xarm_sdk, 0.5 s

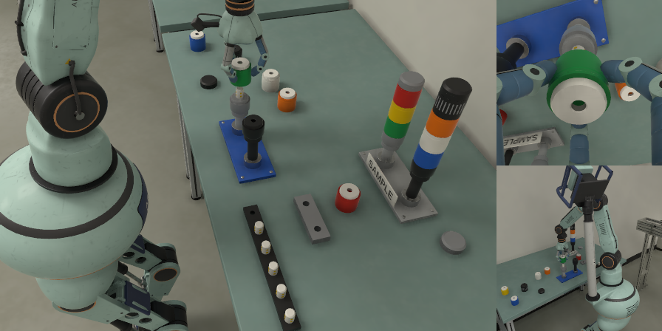R 332 159 194, 0 -1 -100, 70 72 0, 42, tips 0 -29 145, 25 14 146, -25 14 146. Base. Camera 134 -693 804, 17 66 -73, 97 -24 1
arm.set_servo_cartesian([332.5, 159.4, 194.0, -180.0, 0.4, 135.7])
arm.set_gripper_position(250)
arm.move_thumb(0.0, -29.5, 145.0)
arm.move_index(24.7, 14.2, 145.6)
arm.move_middle(-24.8, 14.4, 145.5)
base.move(0.0, 0.0, 0.0)

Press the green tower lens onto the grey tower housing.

arm.set_servo_cartesian([330.5, 159.6, 184.1, -180.1, 0.0, 135.8])
arm.set_gripper_position(161)
arm.move_thumb(0.0, 1.6, 128.9)
arm.move_index(-13.9, -6.2, 118.7)
arm.move_middle(12.6, -9.2, 119.5)
base.move(0.0, 0.1, 0.0)
